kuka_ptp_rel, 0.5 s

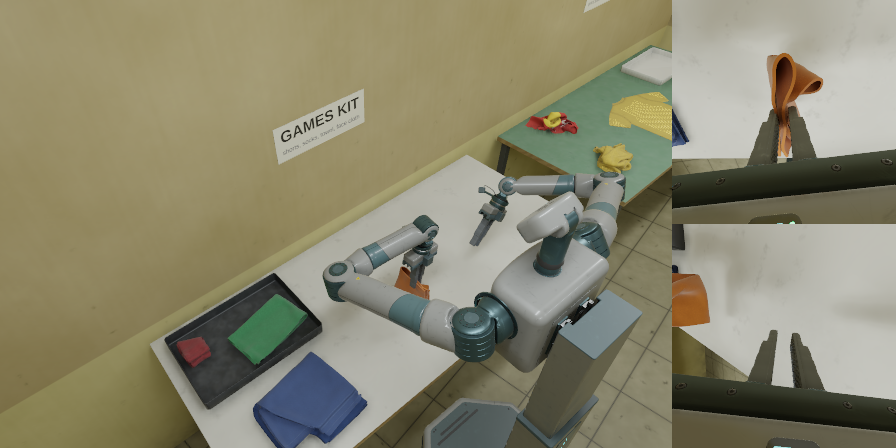R joints 52 71 -70 106 109 -60 20, 498 -326 146, -1 59 -81, 2 -81 -59, 20. L joints 78 19 -87 117 80 -100 102, 468 34 206, -1 10 -99, 7 -99 -10, 15. Torso joints 820. Base. Camera -317 887 1625, 60 -40 -70, -61 -79 -6

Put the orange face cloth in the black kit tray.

R: PTP_REL {A1 -0.01, A2 -0.04, A3 0.00, A4 -0.11, A5 0.05, A6 -0.04, A7 -0.08}
L: PTP_REL {A1 0.00, A2 -0.04, A3 -0.01, A4 -0.11, A5 0.00, A6 0.01, A7 -0.06}
L: GRIP(10.5)
SET_base({forward 0.0, left 144.7, turn_left 0.07})
